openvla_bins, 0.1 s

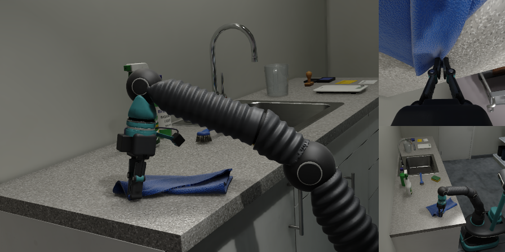R -120 145 1060, -10 99 11, 48 14 -86, 4. Camera 1282, -8 -97 -21

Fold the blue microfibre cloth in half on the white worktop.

128 118 131 122 138 132 0
